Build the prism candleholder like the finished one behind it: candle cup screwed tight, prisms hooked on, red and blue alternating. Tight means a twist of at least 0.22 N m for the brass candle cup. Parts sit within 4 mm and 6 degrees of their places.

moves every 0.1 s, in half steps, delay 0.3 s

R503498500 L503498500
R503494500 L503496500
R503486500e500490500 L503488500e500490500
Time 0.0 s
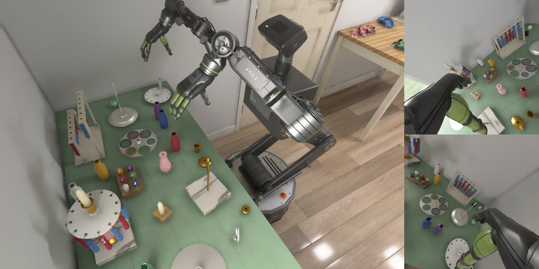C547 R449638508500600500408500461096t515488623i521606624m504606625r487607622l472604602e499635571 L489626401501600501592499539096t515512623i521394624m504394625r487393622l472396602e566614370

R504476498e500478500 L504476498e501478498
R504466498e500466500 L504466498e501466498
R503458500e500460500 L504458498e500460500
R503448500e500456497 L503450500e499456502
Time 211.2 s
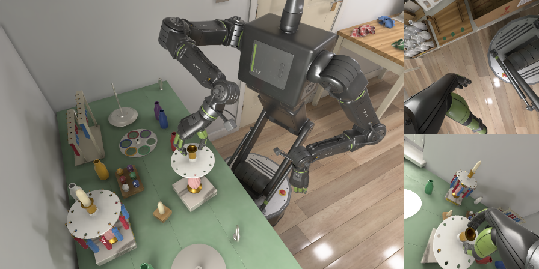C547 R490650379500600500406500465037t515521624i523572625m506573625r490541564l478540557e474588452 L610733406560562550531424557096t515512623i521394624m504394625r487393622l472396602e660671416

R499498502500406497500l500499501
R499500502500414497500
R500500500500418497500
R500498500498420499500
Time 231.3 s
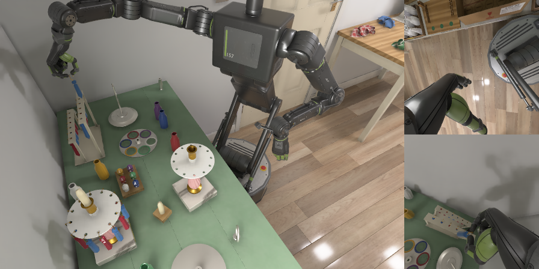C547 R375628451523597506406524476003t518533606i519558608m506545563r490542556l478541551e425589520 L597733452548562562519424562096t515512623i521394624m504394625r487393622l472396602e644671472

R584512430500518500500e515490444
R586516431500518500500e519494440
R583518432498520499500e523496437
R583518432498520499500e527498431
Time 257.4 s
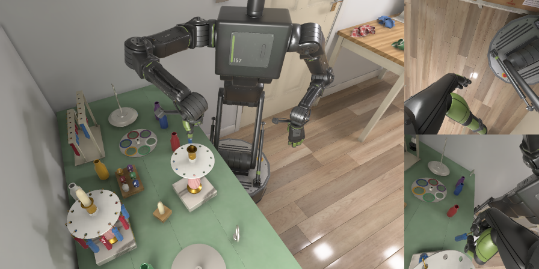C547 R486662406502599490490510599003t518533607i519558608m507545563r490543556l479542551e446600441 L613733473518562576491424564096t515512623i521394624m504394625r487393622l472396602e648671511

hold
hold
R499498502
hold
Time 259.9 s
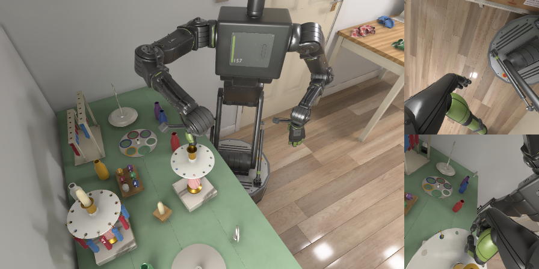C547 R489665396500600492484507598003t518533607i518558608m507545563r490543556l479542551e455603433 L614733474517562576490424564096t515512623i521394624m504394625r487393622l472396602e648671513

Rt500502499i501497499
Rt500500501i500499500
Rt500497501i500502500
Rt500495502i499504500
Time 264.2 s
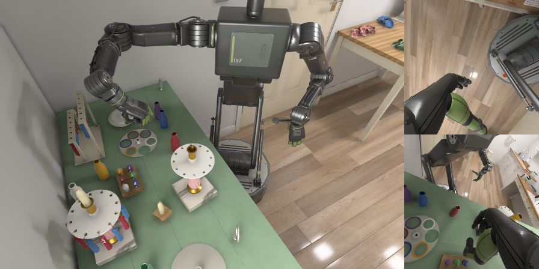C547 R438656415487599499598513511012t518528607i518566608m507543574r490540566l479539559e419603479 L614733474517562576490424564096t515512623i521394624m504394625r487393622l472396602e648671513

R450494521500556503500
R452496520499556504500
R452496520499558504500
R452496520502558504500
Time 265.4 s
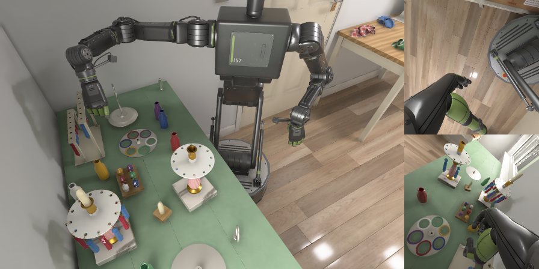C547 R404654430494598517535518408012t518528607i518566608m507543574r490540566l479539559e417611512 L614733474517562576490424564096t515512623i521394624m504394625r487393622l472396602e648671513

R454500523503558502500
R455498522503558502500
R455500525503558502500
R454500523502558501500
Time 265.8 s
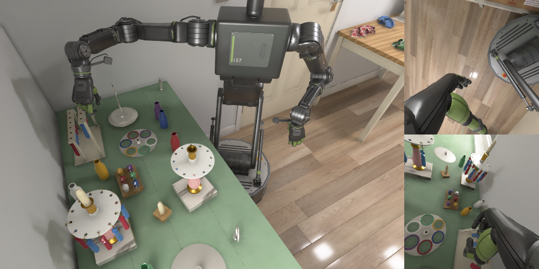C547 R393655435503598520492520402012t518528607i518566608m507543574r490540566l479539559e418614517 L614733474517562576490424564096t515512623i521394624m504394625r487393622l472396602e648671513

R454502526503558500500
R456502527503558500500
R456502527503556500500
R459504527503556500500e501506498
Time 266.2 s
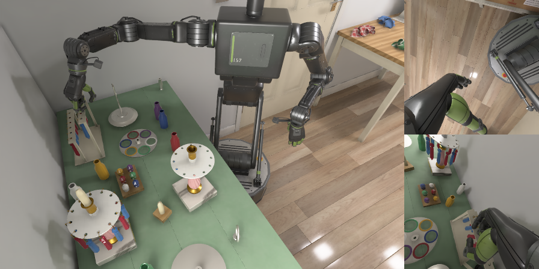C547 R383655441511598518451521415012t518528607i518566608m507543574r490540566l479539559e418614521 L614733474517562576490424564096t515512623i521394624m504394625r487393622l472396602e648671513

R464506526502550501500
R469508522502544501500
R476512520503534500500
R485514514501524498500
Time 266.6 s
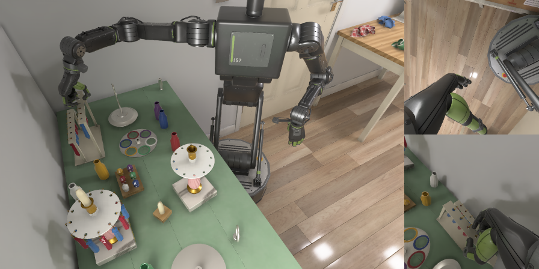C547 R374656448520597513421524444012t518528607i518566608m507543574r490540566l479539559e419615521 L614733474517562576490424564096t515512623i521394624m504394625r487393622l472396602e648671513

R493508507500512500500
R500500500
R504498498
hold
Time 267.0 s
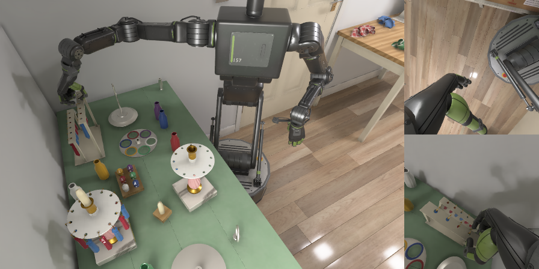C547 R369659452523597509410525464012t518528607i518566608m507543574r490540566l479539559e419615521 L614733474517562576490424564096t515512623i521394624m504394625r487393622l472396602e648671513

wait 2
R502498497
R503498495
R503498495
hold
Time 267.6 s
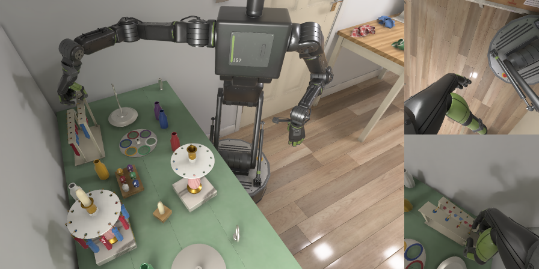C547 R369659452523597509410524464012t518528607i518566608m507543574r490540566l479539559e419615522 L614733474517562576490424564096t515512623i521394624m504394625r487393622l472396602e648671513

hold
hold
R496502495
R492506494
R493508495
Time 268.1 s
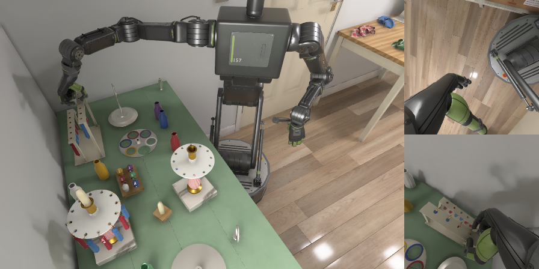C547 R369659451523597509410524464012t518528607i518566608m507543574r490540566l479539559e419615521 L614733474517562576490424564096t515512623i521394624m504394625r487393622l472396602e648671513

R500508497
R501508498
R501506498
hold
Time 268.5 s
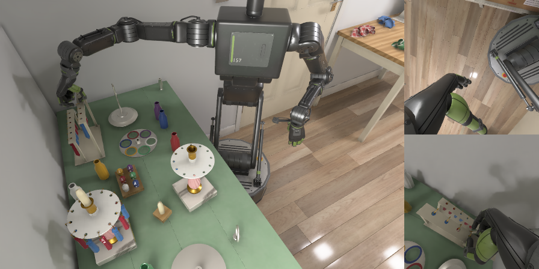C547 R368661451523597509410524464012t518528607i518566608m507543574r490540566l479539559e418614520 L614733474517562576490424564096t515512623i521394624m504394625r487393622l472396602e648671513

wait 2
Rt500505500i500495500
hold
Ri500495500
Ri501495500
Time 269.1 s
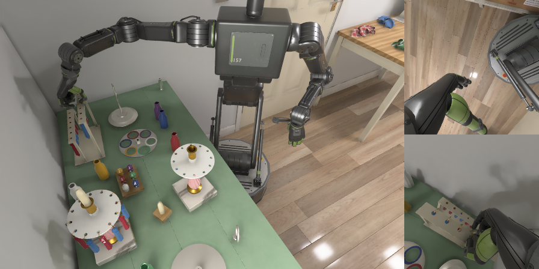C547 R368662450523597509410524464012t518528607i518566608m507543574r490540566l479539559e418614520 L614733474517562576490424564096t515512623i521394624m504394625r487393622l472396602e648671513

Rt500502500i501495500
Rt500498500i501495500
Rt500499499i500499499
Rt500502498i500497498m500500498r500500498l500500499
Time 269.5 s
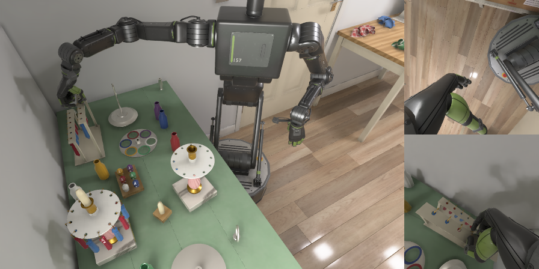C547 R368662450523597509410524464004t518532607i518560608m507543574r490540566l479539559e418614520 L614733474517562576490424564096t515512623i521394624m504394625r487393622l472396602e648671513

Rt500504498i500497497m500500497r500500497l500500497
Rm500500497
Rt500504499i501495498m500500497r500500497
Rm500500497r500500497l501501498
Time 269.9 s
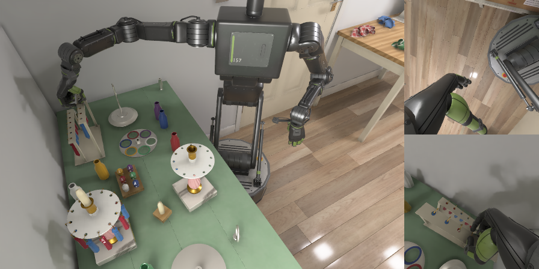C547 R368662450523597509410524464004t517532606i518558608m507543574r490540566l479539559e418614520 L614733474517562576490424564096t515512623i521394624m504394625r487393622l472396602e648671513

R501496498t500503498m500500497l501501498
R503492500m500500497r500500497l501501498
R503492500m500500497l500500498
R504494498
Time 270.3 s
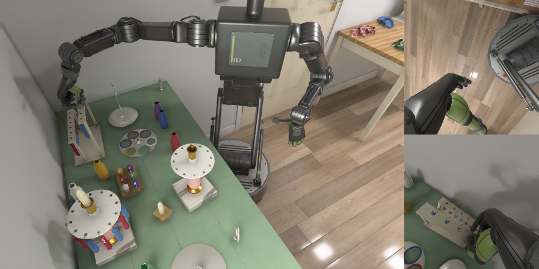C547 R368662450523597509410524464003t518533607i518558608m507544570r490540562l479539556e418614520 L614733474517562576490424564096t515512623i521394624m504394625r487393622l472396602e648671513

Rm500500497r500501497l500500498
hold
hold
R503490500m500501498r500501499l500501499
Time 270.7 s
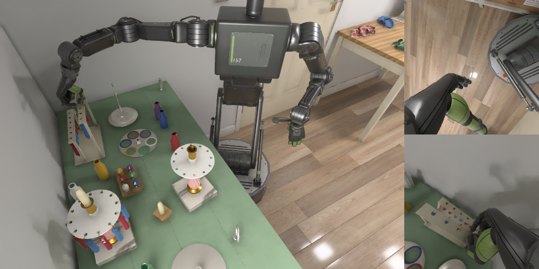C547 R368661450523597509410524464003t518533606i518558608m507544566r490540559l479540554e418614520 L614733474517562576490424564096t515512623i521394624m504394625r487393622l472396602e648671513

R501484498
R498484496
R492488494r499501499l500501499
R486492492
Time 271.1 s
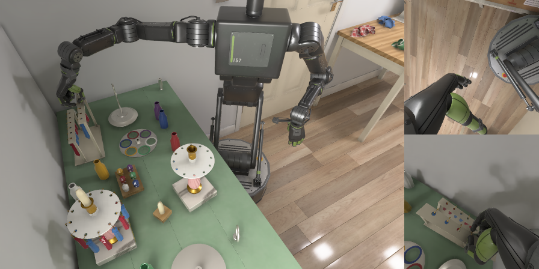C547 R368661450523597509410524464003t518533606i518558608m507544564r490541557l479540552e418614520 L614733474517562576490424564096t515512623i521394624m504394625r487393622l472396602e648671513

R480494490502502501500
R483486490
R487474491
R493458495
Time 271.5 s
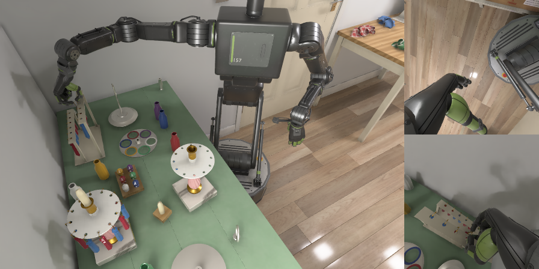C547 R366658450523597509410524464003t518533606i518558608m507545563r490542556l478542551e418613518 L614733474517562576490424564096t515512623i521394624m504394625r487393622l472396602e648671513

R501448498
R504436498
R502424497
R501420498500498500500
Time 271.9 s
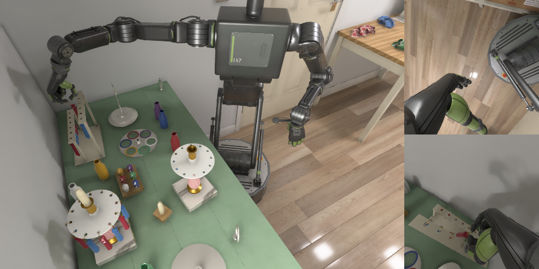C547 R363653448523597509410524465003t518533606i518558608m507545563r490543556l478542551e417612514 L614733474517562576490424564096t515512623i521394624m504394625r487393622l472396602e648671513

R503424495500494500500
R510436493502482501500
R517446487500470500500
R523454485499460502500
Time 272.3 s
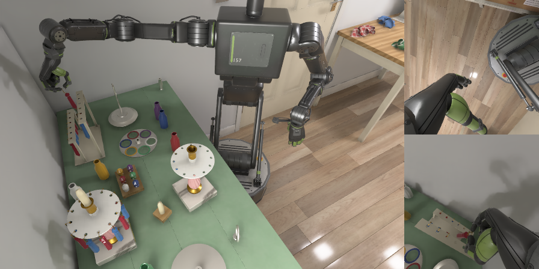C547 R363638448522597509410524464003t518533606i518558608m507545563r490543556l478542551e416609510 L614733474517562576490424564096t515512623i521394624m504394625r487393622l472396602e648671513

R527460483499452502500
R533462482500448500500
R537464480500444500500
R541466477499442502500
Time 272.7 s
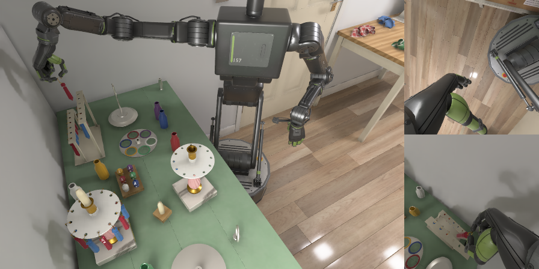C547 R365626446519597513419523446003t518533606i518558608m507545563r490543556l478542551e416607507 L614733474517562576490424564096t515512623i521394624m504394625r487393622l472396602e648671513

R545468478497442500500
R548472478498442499500
R551474477498442499500
R553478477498442499500
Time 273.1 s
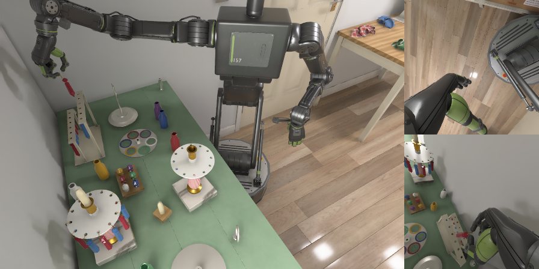C547 R372619442511598519448522418003t518533606i518558608m507545563r490543556l478542551e416605504 L614733474517562576490424564096t515512623i521394624m504394625r487393622l472396602e648671513

R556480476498442499500e504486488
R560482479498442499500
R561482480498442499500
R567488479498442499500
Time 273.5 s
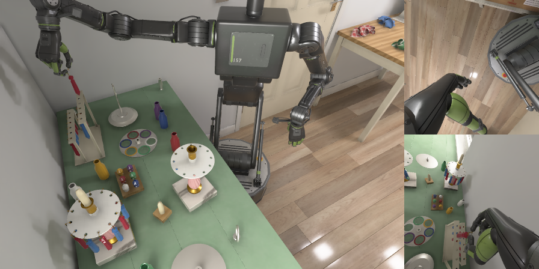C547 R383613438502598520488520403003t518533606i518558608m507545563r490543556l478542551e416603501 L614733474517562576490424564096t515512623i521394624m504394625r487393622l472396602e648671513

R571492477497442498500
R573494476500442497500
R576498476500442497500
R581502476500442497500
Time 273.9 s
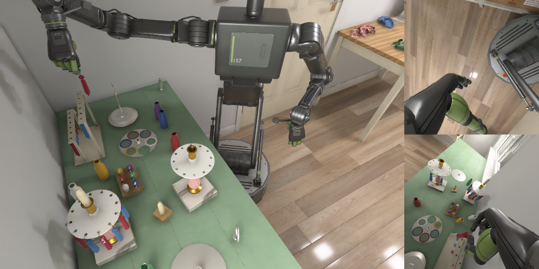C547 R395610433493598518531519407003t518533606i518558608m507545563r490543556l478542551e417601498 L614733474517562576490424564096t515512623i521394624m504394625r487393622l472396602e648671513

R584506479500442497500
R588510477498444496500e504492481
R591514476498444496500
R595520477500442497500t499503498i501494496r500501500
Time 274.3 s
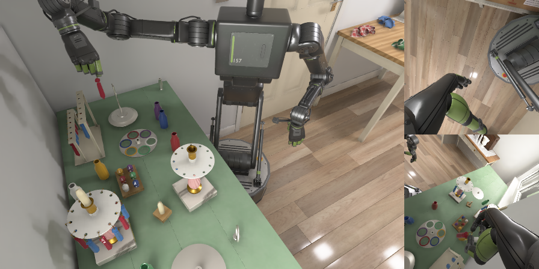C547 R412610427487598513569518430003t518533606i518558608m507545563r490543556l478542551e417599493 L614733474517562576490424564096t515512623i521394624m504394625r487393622l472396602e648671513

R598526476501442496500
R601532476501444496500
R600536478501444496500
R598540479500446497500e515496452
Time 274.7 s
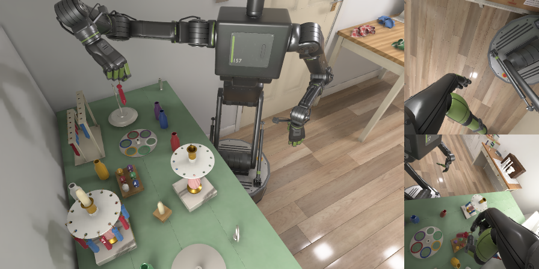C547 R431614422484599506592517466003t518533606i518558608m507545563r490543556l478542551e418598487 L614733474517562576490424564096t515512623i521394624m504394625r487393622l472396602e648671513

R597544478500448497500e518498447
R596550480501448496500e523502440
R592554482501450496500
R589556482500450497500
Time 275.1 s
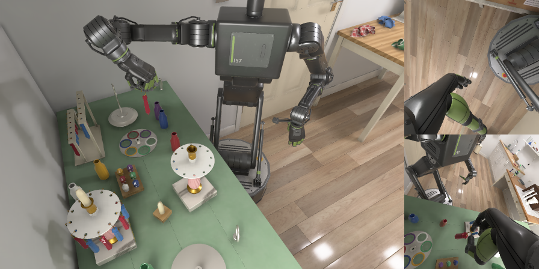C547 R452622417485599499599515507003t517533607i518558607m507545563r490543556l478542551e421598477 L614733474517562576490424564096t515512623i521394624m504394625r487393622l472396602e648671513

R586560480501450498500i501495498
R584564479501450498500
R580566481501450498500e549518432
R574566482501452498500e554516435
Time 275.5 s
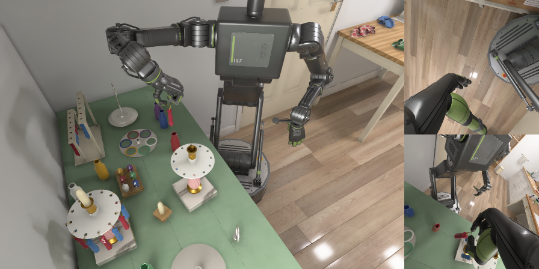C547 R473634412488599494588513545003t517533607i518558607m507545563r490543556l478542551e427600463 L614733474517562576490424564096t515512623i521394624m504394625r487393622l472396602e648671513

R567564482501456498500
R556558481500460497500
R543550481500466497500
R527542480501474498500
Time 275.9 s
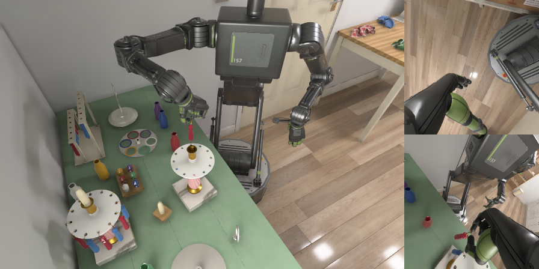C547 R490649407492599492566512575003t517533607i519558608m507545563r490543556l478542551e437604447 L614733474517562576490424564096t515512623i521394624m504394625r487393622l472396602e648671513

R513530482500482500500
R507514490
R501502498
hold
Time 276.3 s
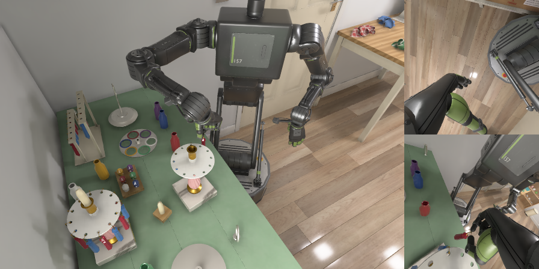C547 R500660402495599491544510589003t517533607i519558608m507545563r490543556l478542551e448610438 L614733474517562576490424564096t515512623i521394624m504394625r487393622l472396602e648671513

hold
hold
hold
R498498503
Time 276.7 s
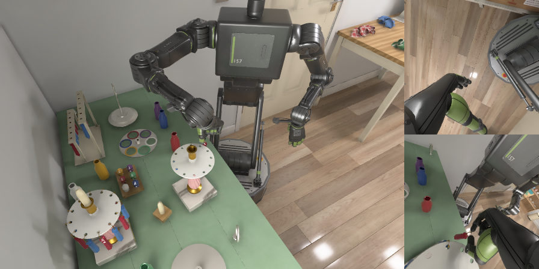C547 R501663400495599491541511591003t517533607i519558608m507545563r490543556l478542551e450611436 L614733474517562576490424564096t515512623i521394624m504394625r487393622l472396602e648671513

hold
hold
hold
R498498499501504498500
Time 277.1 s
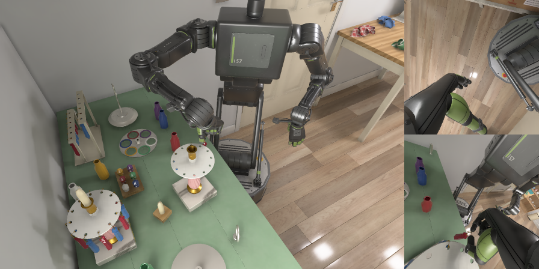C547 R501663400495599490541511591003t517533607i519558608m507545563r490543556l478542551e450611436 L614733474517562577490424564096t515512623i521394624m504394625r487393622l472396602e648671513

R496498495500510497500
R494498491498514499500
R493496490500516500500
R494496488498516499500t501504497
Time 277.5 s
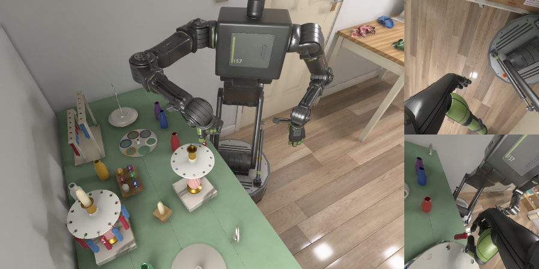C547 R501663400496599491542510590003t517533607i519558608m507545563r490543556l478542551e449611436 L614733474517562576490424564096t515512623i521394624m504394625r487393622l472396602e648671513

R495498489498516499500e495494504
R496498492498512499500
R496498492498508499500
R494500491500506500500
